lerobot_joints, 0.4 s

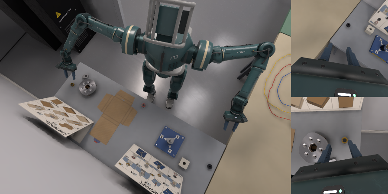R joints 57 105 -105 73 -13 32 -83, 273 -705 102, 58 0 -81, 0 -100 0, 53. L joints 70 113 -97 121 -129 23 42, 366 516 185, 70 9 -70, 13 -99 0, 45. Torso joints 507. Base. Camera 598 80 1304, -26 -13 -96, -27 96 -5
{"right_j1.pos": 57.2, "right_j2.pos": 105.0, "right_j3.pos": -105.5, "right_j4.pos": 73.2, "right_j5.pos": -12.6, "right_j6.pos": 31.7, "right_j7.pos": -83.2, "right_grip.pos": 49, "left_j1.pos": 69.8, "left_j2.pos": 113.0, "left_j3.pos": -97.3, "left_j4.pos": 121.5, "left_j5.pos": -129.2, "left_j6.pos": 23.1, "left_j7.pos": 42.2, "left_grip.pos": 41, "t1.pos": 507.4, "forward.pos": 0.0, "left.pos": 0.0, "turn_left.pos": 0.0}

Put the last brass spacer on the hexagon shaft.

{"right_j1.pos": 61.4, "right_j2.pos": 100.3, "right_j3.pos": -114.0, "right_j4.pos": 65.5, "right_j5.pos": -4.2, "right_j6.pos": 32.7, "right_j7.pos": -89.4, "right_grip.pos": 49, "left_j1.pos": 69.9, "left_j2.pos": 113.1, "left_j3.pos": -97.4, "left_j4.pos": 121.5, "left_j5.pos": -129.3, "left_j6.pos": 23.0, "left_j7.pos": 42.3, "left_grip.pos": 41, "t1.pos": 507.4, "forward.pos": -0.1, "left.pos": 0.0, "turn_left.pos": 0.0}
